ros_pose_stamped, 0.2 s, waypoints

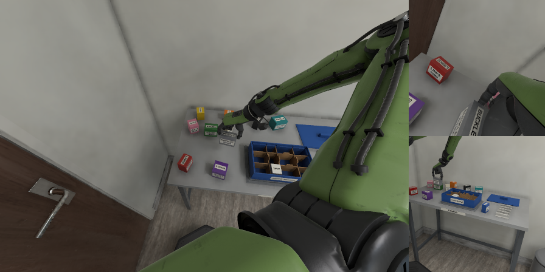R 442 -305 157, 0 1 -100, 67 74 1, 47, tips 15 5 124, 16 89 125, 6 44 67, -10 41 59. Base. Head -25 52. Camera 118 -32 673, 56 -26 -79, -42 -91 0
pose: {position: {x: 0.4421, y: -0.3053, z: 0.1566}, orientation: {x: -0.357, y: -0.934, z: -0.004, w: 0.002}}
gripper: {position: 0.0466}
thumb: {thumb_x: 0.0146, thumb_y: 0.0049, thumb_z: 0.1243}
index: {index_x: 0.0155, index_y: 0.0892, index_z: 0.1250}
middle: {middle_x: 0.0063, middle_y: 0.0437, middle_z: 0.0665}
ring: {ring_x: -0.0098, ring_y: 0.0414, ring_z: 0.0588}
base: {forward: 0.0000, left: 0.0000, turn_left: 0.000}
head: {pan: -0.438, tilt: 0.909}

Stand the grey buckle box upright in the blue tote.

pose: {position: {x: 0.4394, y: -0.3059, z: 0.1702}, orientation: {x: -0.359, y: -0.933, z: 0.000, w: 0.001}}
gripper: {position: 0.0320}
thumb: {thumb_x: 0.0148, thumb_y: 0.0107, thumb_z: 0.1244}
index: {index_x: 0.0158, index_y: 0.0826, index_z: 0.1252}
middle: {middle_x: 0.0063, middle_y: 0.0437, middle_z: 0.0664}
ring: {ring_x: -0.0098, ring_y: 0.0409, ring_z: 0.0595}
base: {forward: 0.0001, left: 0.0000, turn_left: 0.000}
